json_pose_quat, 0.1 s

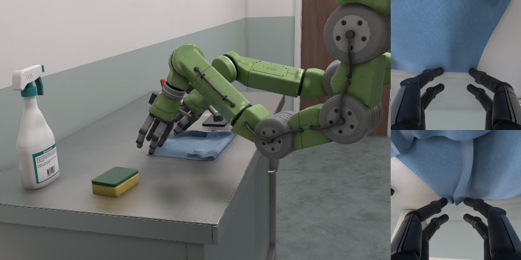R 676 316 27, 58 39 -72, -56 83 0, 29, tips 19 -23 147, 18 23 146, -18 23 147, -18 -23 147. L 565 452 23, 33 31 -89, -70 72 -1, 46, tips 18 31 146, 18 -31 146, -18 -31 147, -18 31 147. Camera -566 916 400, 85 -45 -27, -48 -88 -4
{"right": {"position": [0.676, 0.316, 0.027], "rotation": [0.361, -0.269, 0.886, 0.108], "gripper": 0.029, "thumb": [0.019, -0.023, 0.147], "index": [0.018, 0.023, 0.146], "middle": [-0.018, 0.023, 0.147], "ring": [-0.018, -0.023, 0.147]}, "left": {"position": [0.565, 0.452, 0.023], "rotation": [0.218, -0.365, 0.901, 0.085], "gripper": 0.046, "thumb": [0.018, 0.031, 0.146], "index": [0.018, -0.031, 0.146], "middle": [-0.018, -0.031, 0.147], "ring": [-0.018, 0.031, 0.147]}}

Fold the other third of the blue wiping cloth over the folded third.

{"right": {"position": [0.676, 0.316, 0.022], "rotation": [0.359, -0.269, 0.887, 0.108], "middle": [-0.018, 0.022, 0.146]}, "left": {"position": [0.565, 0.452, 0.017], "rotation": [0.214, -0.364, 0.902, 0.087], "gripper": 0.048, "thumb": [0.019, 0.032, 0.146], "index": [0.018, -0.032, 0.146], "middle": [-0.018, -0.031, 0.146], "ring": [-0.018, 0.031, 0.146]}}
